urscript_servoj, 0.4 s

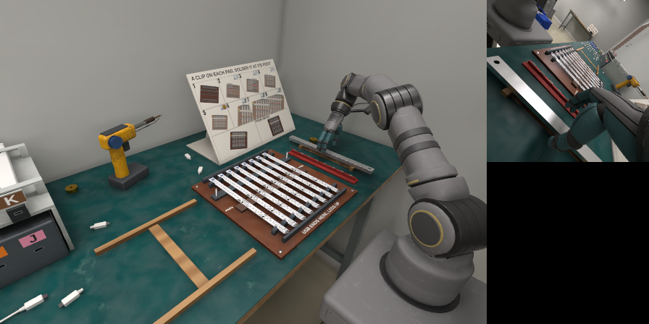R joints 29 50 -24 55 42 107 -138, 443 -240 34, 0 0 -100, -1 100 0, 57, tips 13 5 104, 18 75 106, 3 75 105. Torso joints 378. Base. Camera 61 520 450, 62 -59 -52, -68 -74 2
servoj([0.5085, 0.8705, -0.4150, 0.9625, 0.7387, 1.8591, -2.4162])
rq_move(75)
set_thumb([0.013, 0.005, 0.104])
set_index([0.018, 0.075, 0.106])
set_middle([0.003, 0.075, 0.105])
set_torso([0.378])
set_base([0.000, 0.000, 0.0000])

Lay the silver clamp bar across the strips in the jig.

servoj([0.5035, 0.8858, -0.4080, 1.0087, 0.7326, 1.8052, -2.4473])
rq_move(133)
set_thumb([0.013, 0.017, 0.104])
set_index([0.018, 0.066, 0.105])
set_middle([0.003, 0.067, 0.105])
